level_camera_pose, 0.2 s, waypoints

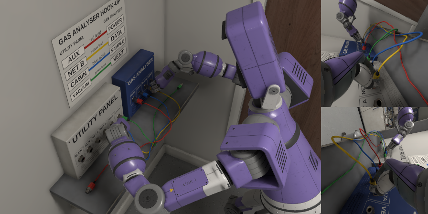R -39 1004 1202, -61 74 29, -41 2 -91, 5, tips 16 33 124, 16 61 125, 7 45 63, -10 43 56. L -201 1004 900, -56 76 32, -52 -1 -86, 6, tips 15 -31 124, 16 -60 126, 7 -45 63, -10 -43 57. Base. Camera 1108, 0 68 73, 100 0 0
R490751551439574529459502409005t500500500i500500500m500500500r500500500 L450751475444576532448499414006t500500500i500500500m500500500r500500500 B500500500

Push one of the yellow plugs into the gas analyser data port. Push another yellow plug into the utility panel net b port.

R489751551438573529459502409000t501515495i502486495m500499500 L449751475444576532449499414000t501492498i501508497m500500501r500501500
